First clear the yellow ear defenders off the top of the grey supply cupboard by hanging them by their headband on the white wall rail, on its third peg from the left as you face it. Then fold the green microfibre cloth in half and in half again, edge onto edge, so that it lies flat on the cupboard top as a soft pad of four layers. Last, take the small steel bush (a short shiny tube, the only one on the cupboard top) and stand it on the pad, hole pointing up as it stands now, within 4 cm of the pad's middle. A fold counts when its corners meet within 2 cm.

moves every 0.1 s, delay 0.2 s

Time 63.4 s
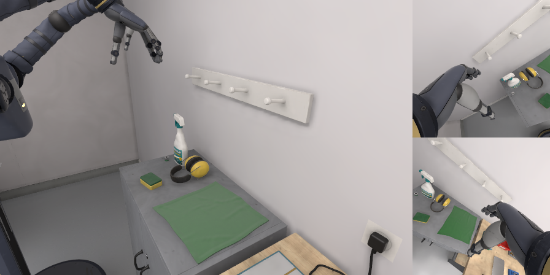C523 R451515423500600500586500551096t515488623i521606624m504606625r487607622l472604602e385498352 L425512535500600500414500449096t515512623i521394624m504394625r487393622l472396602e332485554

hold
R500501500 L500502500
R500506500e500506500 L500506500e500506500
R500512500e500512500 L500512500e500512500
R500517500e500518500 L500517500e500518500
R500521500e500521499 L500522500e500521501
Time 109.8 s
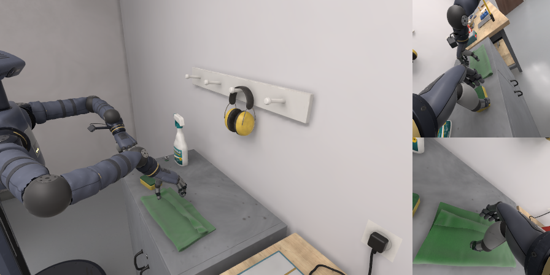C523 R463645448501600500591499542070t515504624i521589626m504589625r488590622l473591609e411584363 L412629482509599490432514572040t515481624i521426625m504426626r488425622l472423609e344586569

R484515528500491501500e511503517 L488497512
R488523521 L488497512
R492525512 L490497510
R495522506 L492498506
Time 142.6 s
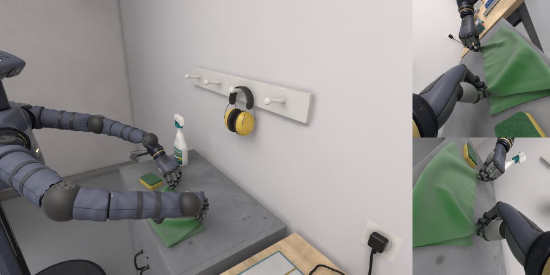C523 R493652423531592524474483595002t513536626i521553626m504554626r488547622l473549609e414593368 L462652470524597496436519575000t515465626i522448626m504451627r487453622l472451609e366601527

R489485493 L488485492
R482477489 L480479489
R476474486 L476475486e497489518
R474473484 L473474484e497489516
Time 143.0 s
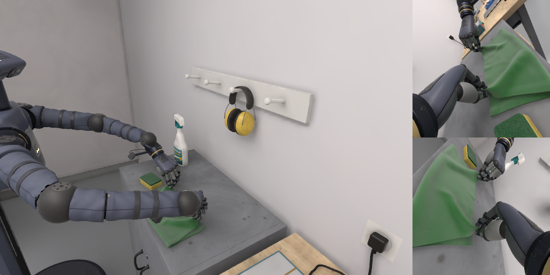C523 R491649422531592524475484595002t513536626i521553626m504554626r488547622l473549609e412591365 L460649469524597496436519575000t515465626i522448626m504451627r487453622l472451609e366599530

R473475484 L473474483500499501500t501486496i499507498
R472478483 L472477482t501485495i499508497
R470481481 L470481481t501484495m500505497
R469483480 L468484480t501483494i498509496m500506497
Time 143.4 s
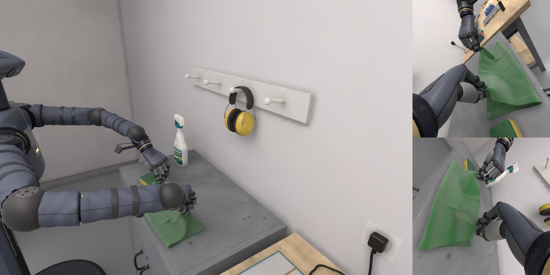C523 R480638415532592524475484595002t513536626i521553626m504554626r488547622l473549609e402587353 L449638462524597496436519574000t515464626i522448626m504451627r487453622l472451609e365593537

R469485481 L469486481t501482494i498510496
R473489484 L473489483e500488502
R480493488t503513496 L480493488e500490501
R496499497t503511497 L496498497t501487496i499509497m501505498e500497500
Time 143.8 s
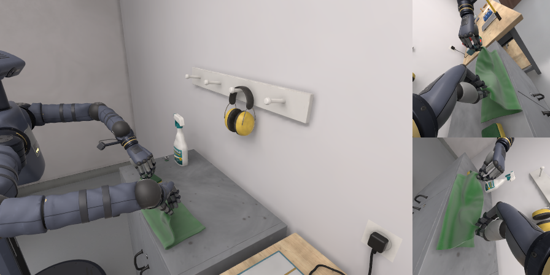C523 R467631407532592524475484595002t513536626i521553626m504554626r488547622l473549609e390584343 L437631454524597496435519574000t515463626i521447626m503451626r487453622l472451609e364588540

R510504506 L510503506t501488496i499508497
R521509514 L520509513t501490497i499507498m501504498
R525511517 L525511516
R526512517e526501517 L526512517
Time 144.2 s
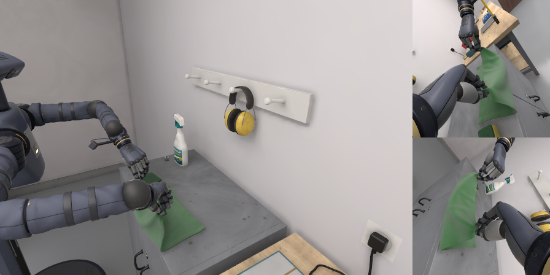C523 R464630405532592524475483595002t513536626i521553626m504554626r488547622l473549609e387584341 L433630452524597496435519574000t515464626i522447626m503451626r487453622l472451609e364586540

R526513516e526501519 L526513517t501488496i499507497m501504498
R525515516e524502520 L525516517t501486496i499508497
R524518516t503512497 L524519516t501485496m501505498
R523520515 L523520515t501484496i499509497
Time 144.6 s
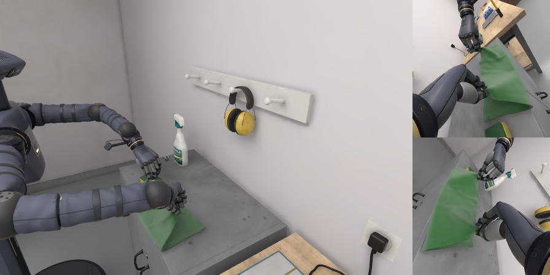C523 R475635412531592524474483595002t513536626i521553626m504554626r488547622l473549609e398585349 L444635459523597496435518574000t515464626i521448626m503451626r487453622l472451609e365590538

R521522514 L521521514t501483494i499510496
R518521511t503511497 L518521512i499511496m501506497
R514518509 L514519509e503509488
R511514507 L511515507e502505490
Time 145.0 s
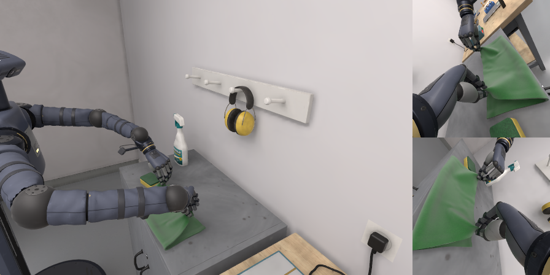C523 R485644418531592524474483595002t513536626i521553626m504554626r488547622l473549609e407588358 L454643466523597496435518574000t515463626i521447626m504451627r487453622l472451609e365596534

R508511506 L508510505t501484495i499509497
L504505503t500488497i499507498m500504498
Lt500489497
hold
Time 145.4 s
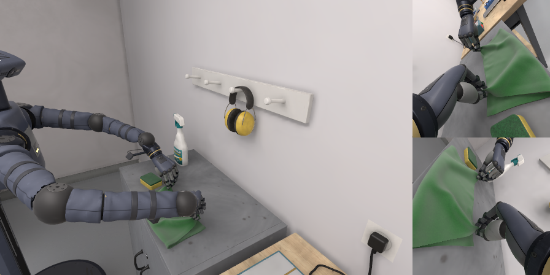C523 R490650422531592525474483595002t513536626i521553626m504554626r488547622l473549609e412591365 L459650469523597496435518574000t515464626i522448626m504451627r487453622l472451609e366600529

hold
R500500500
hold
hold
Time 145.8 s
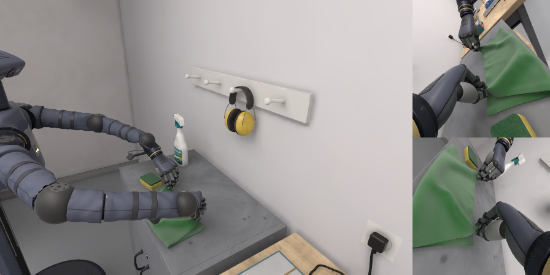C523 R490650422531592524475483595002t513536626i521553626m504554626r488547622l473549609e412592365 L460651469523597496435518574000t515464626i522448626m504451627r487453622l472451609e366600529

hold
R500500500t503508498i500496499m500499499r499504500l498503501 L500500501t500492498i499503499m500500499r500496500l499497501
R501500499t502495499i500508501m500510500r499517502l497515502 L500500502t500502499i500492501m500489500r499486502l498489501
R502499498t502482499i500520500m500517500r499526501l499527501 L499499503t500513499i499482501m500480500r499478501l499477501
R503498497t502480499i500523499m500521500r500524500 L498498504t500516499i500479500m500480500r500478500l501476499
